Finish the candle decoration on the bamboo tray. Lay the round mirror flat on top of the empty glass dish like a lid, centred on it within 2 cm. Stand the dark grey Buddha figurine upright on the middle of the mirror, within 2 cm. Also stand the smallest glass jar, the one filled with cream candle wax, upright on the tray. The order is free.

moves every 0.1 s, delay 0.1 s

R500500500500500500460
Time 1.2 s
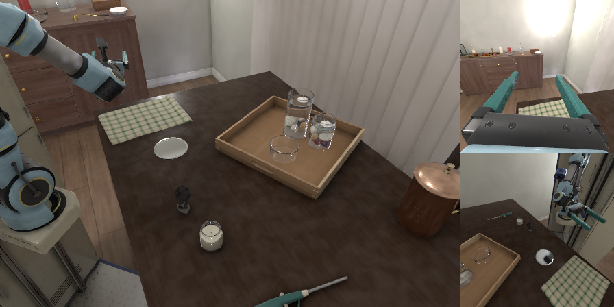C540 R402600500471507595595510528080e377535391

R505506502497502501460
R512517506492506504460
R517525509489509505468
R519528510487510506500
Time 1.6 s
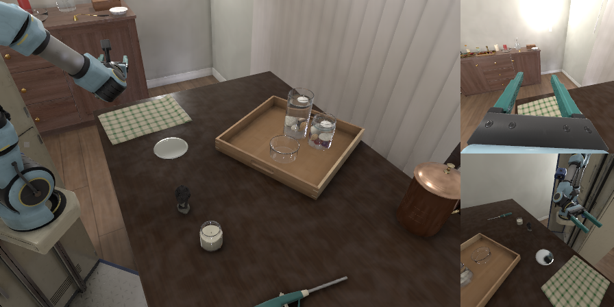C540 R407607503478515596597517520050e379535393

R520529509486510506500
R521529509486510506500
R520529507487511506500
R520529505487512506500
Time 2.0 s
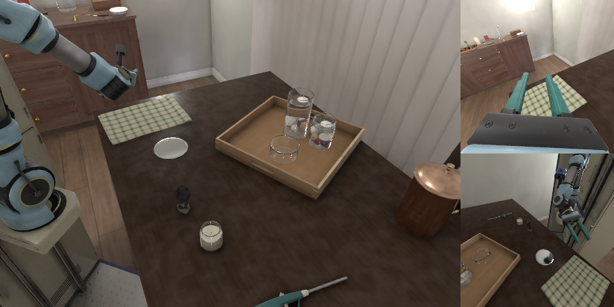C540 R415618507488531594596527503036e381536397

R520528504487512505500
R519528502488512505500
R519528500488512505500
R519528499488513505500
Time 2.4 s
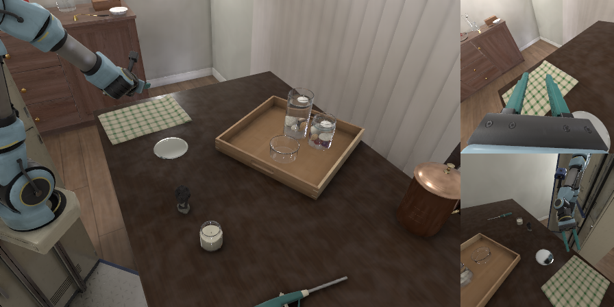C540 R423631508502547588592534480036e384536403

R518527498488513505500
R518526496488513505500
R518525494489514504500
R517525493489514504500
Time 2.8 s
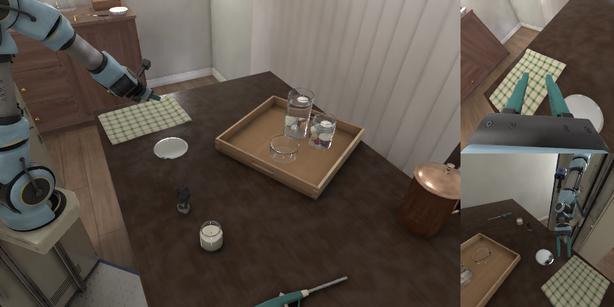C540 R433644507515564575581535453036e387538410

R516524492489514504500
R516523490490514503500
R514522489490515503500
R514521488490515503500
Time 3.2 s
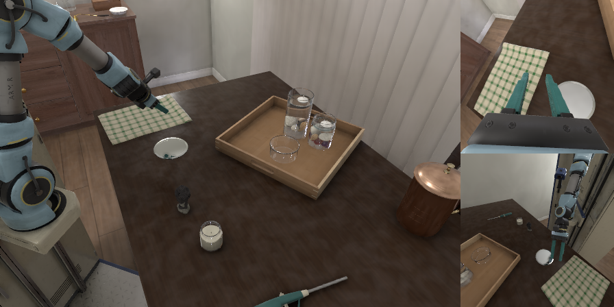C540 R439655503526576559567530432036e389540416

R513519486490515502500
R512519485490515502500
R511517485491515501500
R511516483491516501500
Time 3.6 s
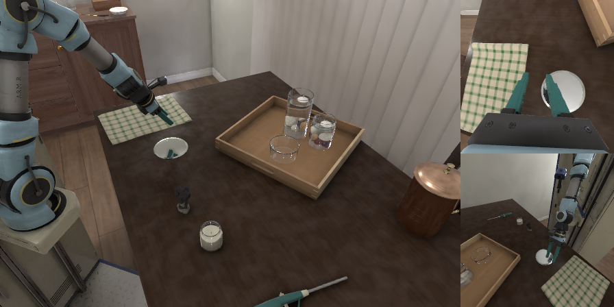C540 R445664497535584541548521415036e392542422

R509514482490516500500
R509514482490515500500
R508513483491515500500
R507513482492515500500
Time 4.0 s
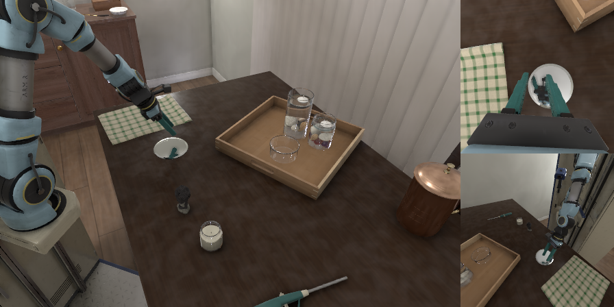C540 R449670489541589520526509404036e393545428

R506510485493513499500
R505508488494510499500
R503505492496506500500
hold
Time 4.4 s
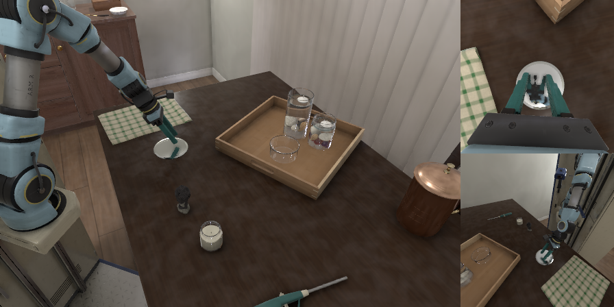C540 R451674484544590506512501401036e393547432

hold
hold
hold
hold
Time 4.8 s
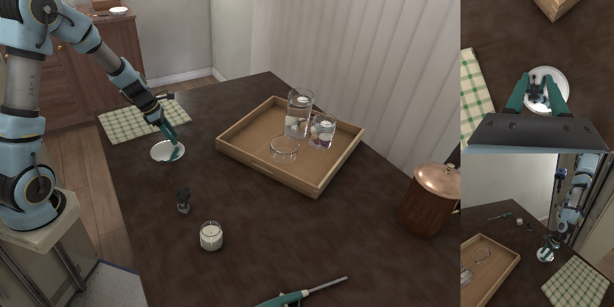C540 R451674484543590505511500401036e394547433

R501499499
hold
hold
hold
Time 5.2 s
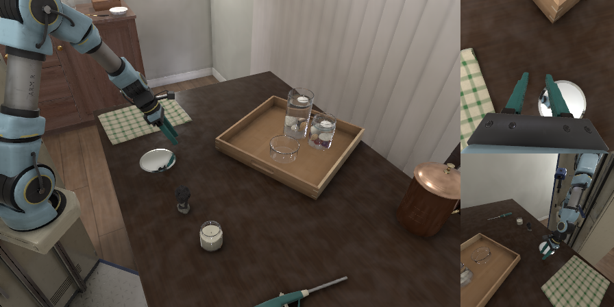C540 R451674484543590505511500401036e394547433

R498499497
R490500486
R481502473
R476504466
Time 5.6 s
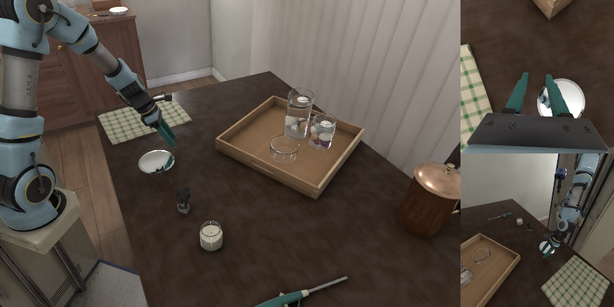C540 R448674479543590505511500401036e392546432

R476504465499501500500
R480503471
R485502479e496495488
R491501488e500497492
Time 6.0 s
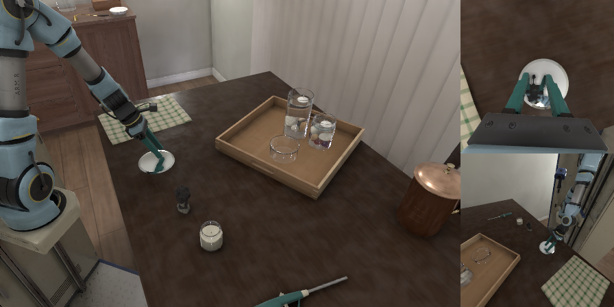C540 R439676466544590505511500401036e386543426

hold
hold
hold
R500506496
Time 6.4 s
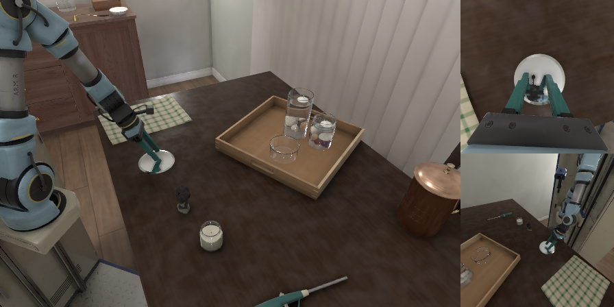C540 R438677464544590504511500401036e386542424

R499512492e504504510
R499512494e505504509
R500508498e505504507
R500504500
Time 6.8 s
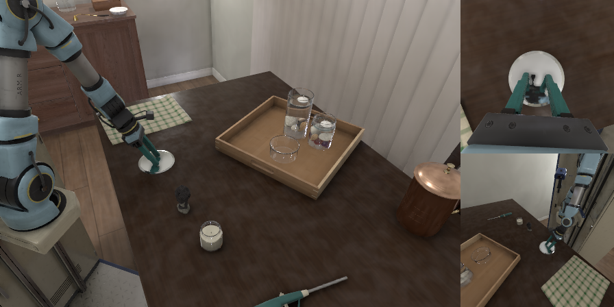C540 R437681462544590504511500401036e387543427

hold
hold
R489503501
R478503502
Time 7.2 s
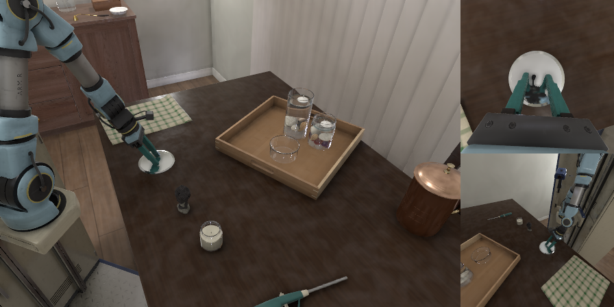C540 R436681463544590505510500401036e387543427

R466503504e494499499
R459503505e496499498
R455503505e494499500
R454503505e494500503
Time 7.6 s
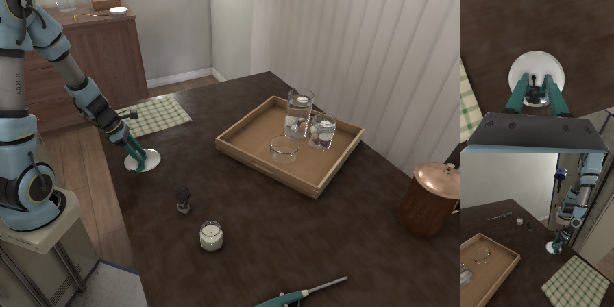C540 R422681464545589505510500401036e384543425

R454503505e495501505
R456503505e498502507
R462503504e498503508
R470503503e498503508
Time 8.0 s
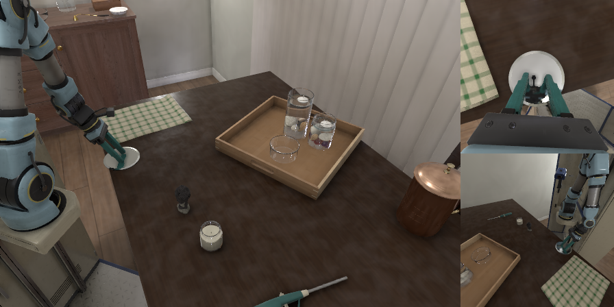C540 R403681467545589505511501401036e382543426

R482503501e500502506
R493503500
hold
hold
R497490500496497500500
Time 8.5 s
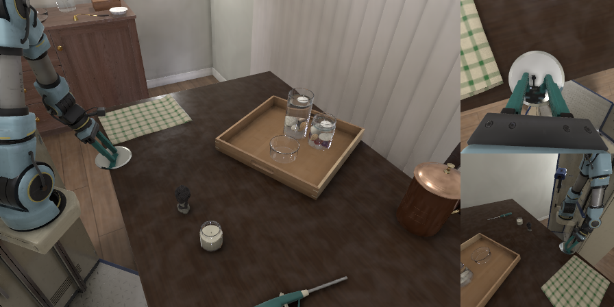C540 R398681467545589505510500401036e381543428

R495480500492494498500
R492483500490492496500
R488493501488490495500
R485499501486489494500
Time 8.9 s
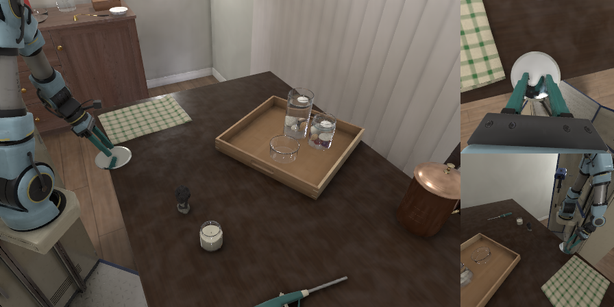C540 R395675467548588500518491402036e380542425

R484501501486489494500e504513528
R483502501487489494500e508515530
R484502501487489494500e507517531
R484501502486490494500e505519531
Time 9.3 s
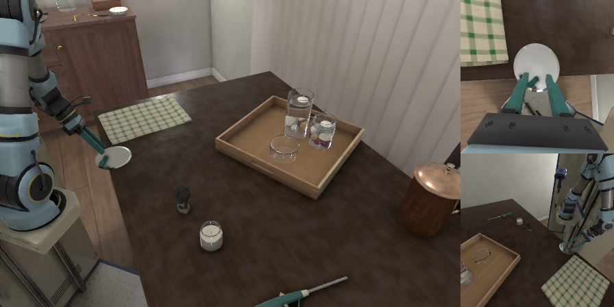C540 R388675468556582491532469410036e381547436

R484501502486490495500e505521531
R484501501487489495500e504523531
R484501502487489494500e502525532
R484501502487489494500e500528532
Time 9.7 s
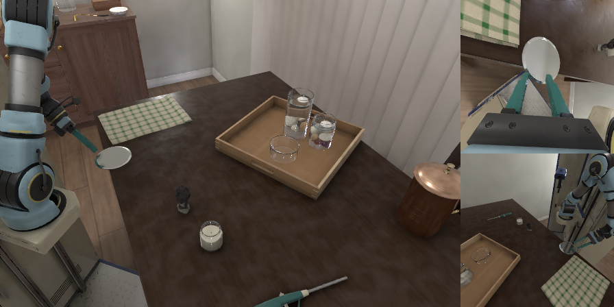C540 R381676469565574484541448425036e383556449

R485501502487489494500e500529531
R488501502487489494500e500529529
R492502501486489494500e499529527
R496502500486489494500e496525522
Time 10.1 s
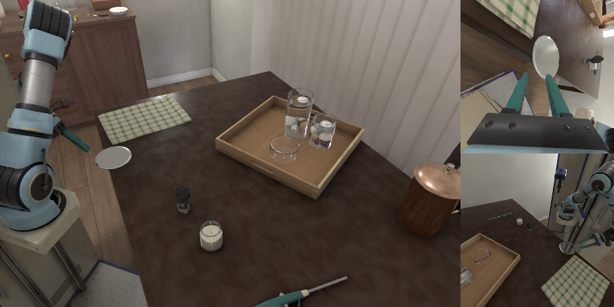C540 R374676470574565482547431445036e384568463

R500502500487489494500
R502502500487489494500
R502501500487489494500
R503502500487489494500
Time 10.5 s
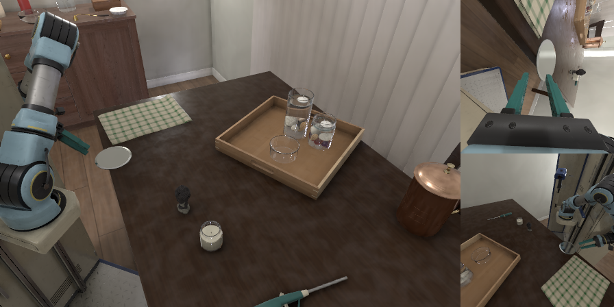C540 R374677470584552483547416472036e380579472

R506503499488490494500e500521514
R513506498491493496500e513524513
R520509497494495498500e517518508
R522510496497497499500e514508503
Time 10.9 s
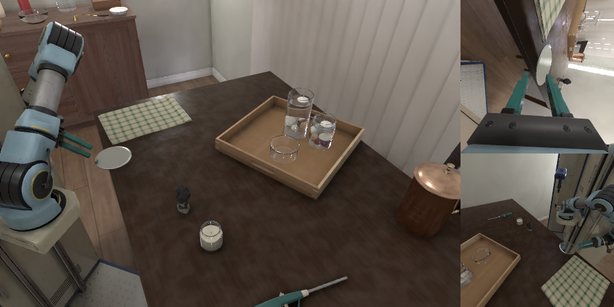C540 R377679470589544486543410490036e381586476

R519508496e511505501
R511504498
R504501499
hold
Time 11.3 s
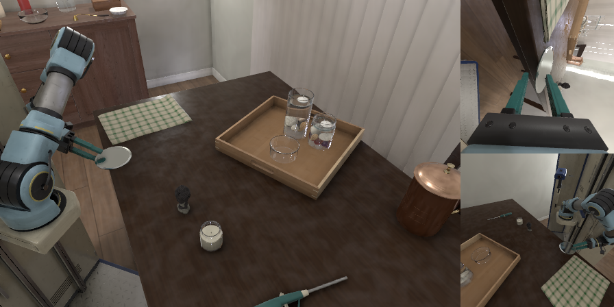C540 R384682469590543487542409494036e387588477

hold
R500500500500500500464
hold
R500499499
hold
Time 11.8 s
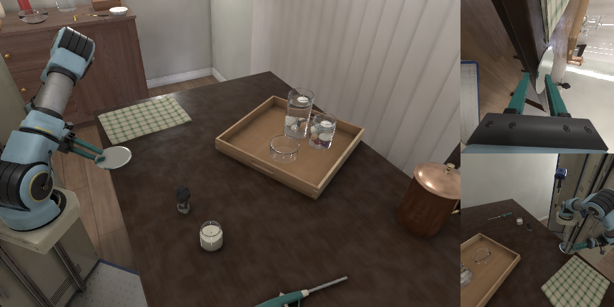C540 R384683469590543487542409494028e387588477

hold
hold
R500499500
R501491500
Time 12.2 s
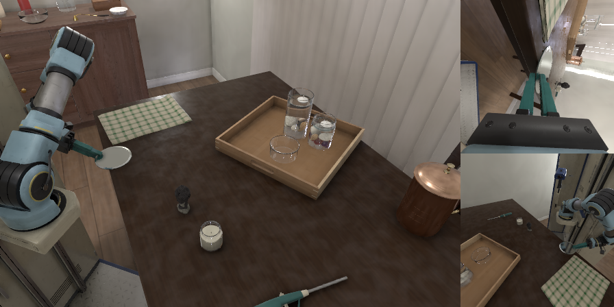C540 R384682469590541487541409494009e386588477

R504481500
R511471500500500501500
R519465500e507458469
R528462500500500500500e507451461
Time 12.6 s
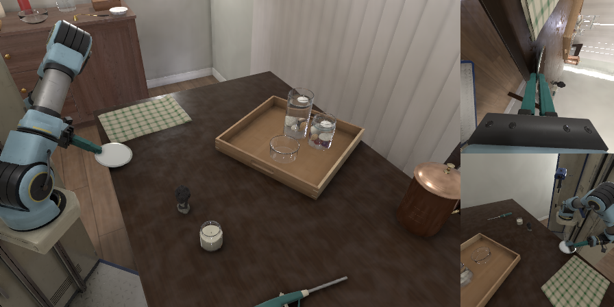C540 R386674469590541487540409494005e388581472

R535462500500500499500e505452456
R542469501e510462460
R547479501500501499500
R551488501
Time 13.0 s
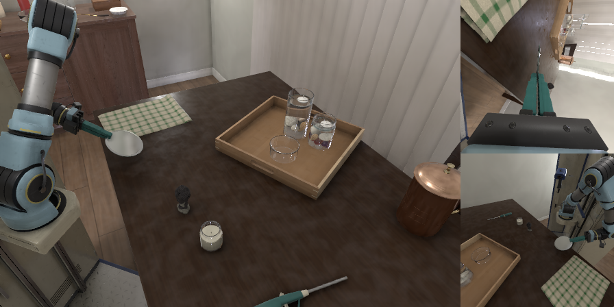C540 R401659469591540486539408494003e391562455

R552493502500500498500
R552495502500500498500
R552497502500500498500
R553496502500500498500
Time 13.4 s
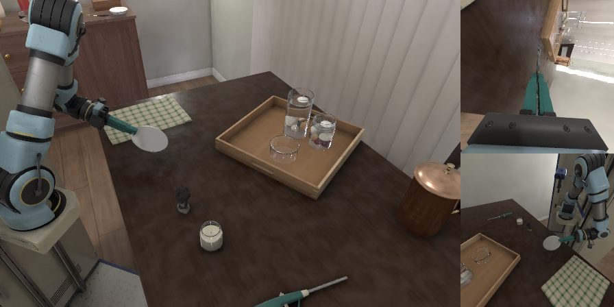C540 R424656470591538485538408494003e400556445

R553496502e522499484
R552497502500500498500
R552497503
R552496503500500498500
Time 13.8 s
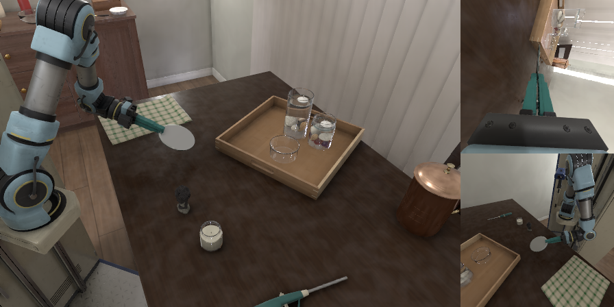C540 R447654471592536484535407494003e409555438

R553496502
R553497503500500498500
R552497503
R552497503
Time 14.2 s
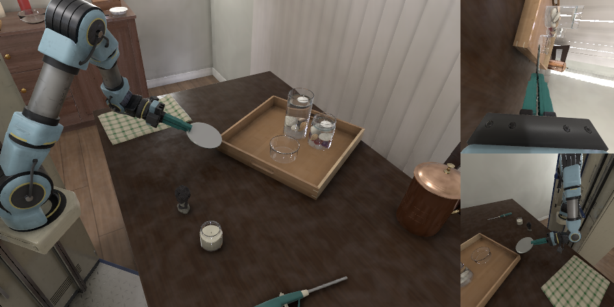C540 R471653472593534483533406494003e417556434

R553496503500500498500
R553496503e521511494
R552497503500499498500
R553496503500500498500
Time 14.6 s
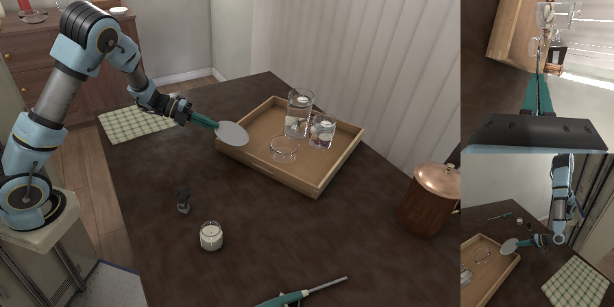C540 R497651473593532482531405495003e427561430

R552497503500500498500
R551499502
R549502501
R545505499501500498500
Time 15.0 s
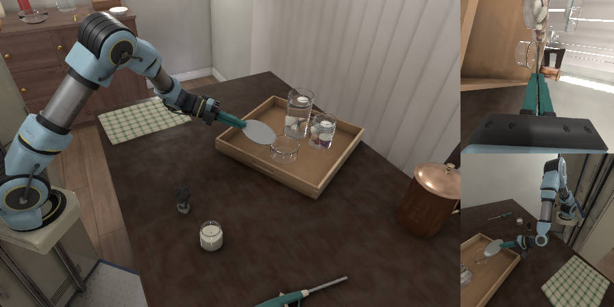C540 R520650473594530482530405495003e436567429

R540509496
R531509496500499499500
R522507497
R511504499
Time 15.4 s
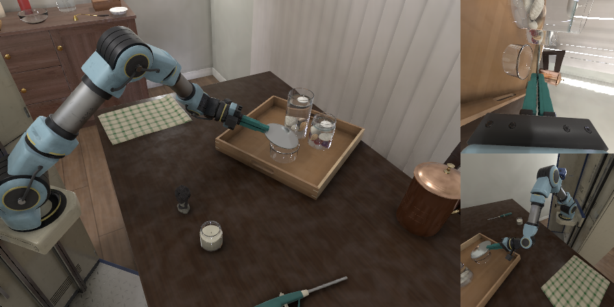C540 R535653471594529482529404495003e441572429

hold
hold
hold
hold
R498503502
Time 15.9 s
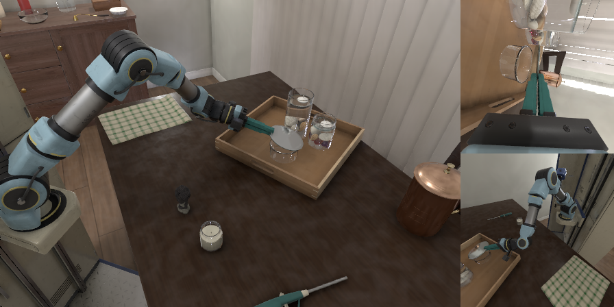C540 R538654471594529482529404495003e443574429

R496507504
R497508503
R498506501
R499503500
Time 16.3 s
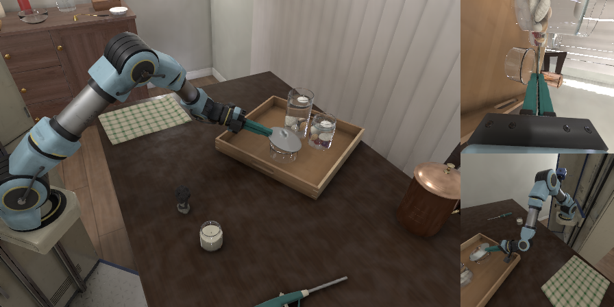C540 R537658473594529482528404495003e444576430

hold
hold
R500499499501500501500
hold
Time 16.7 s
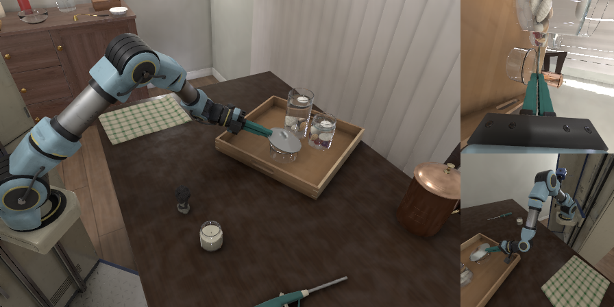C540 R537658473594529482528404495003e444576431

hold
R499500500500500500540
R499500500500500500540
R500499500500500500540
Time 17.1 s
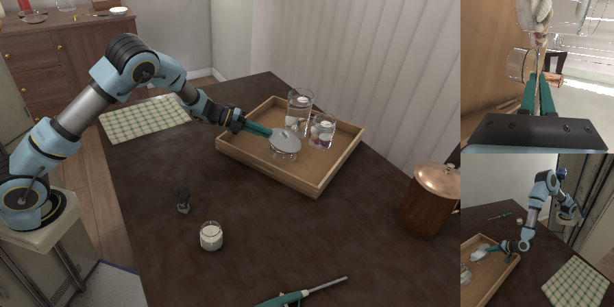C540 R537658473594529482528404494016e444576430

R500498500500500500540
R500499499500500500540
R499499499500500500540
R499499500500501500537
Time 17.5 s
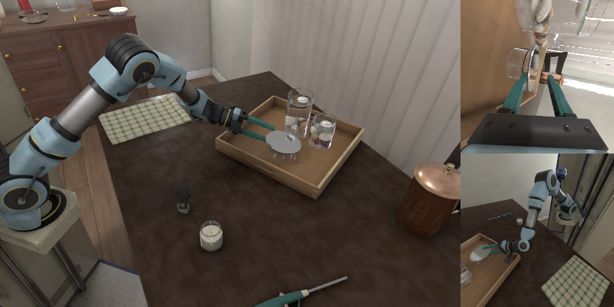C540 R537658472594529482529404494048e444576430

hold
R500499500500500500500
hold
hold
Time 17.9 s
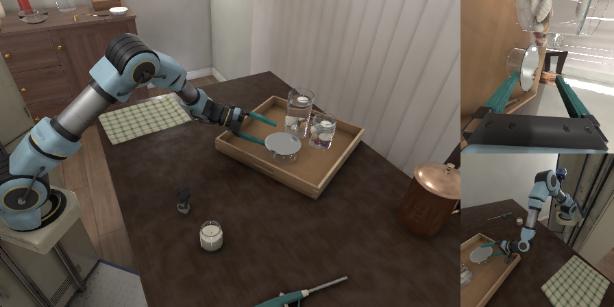C540 R537658473594529482529404494080e444576430

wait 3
R488494502
R476487504501501500500
R474478504505504501500
R477473502509507503500
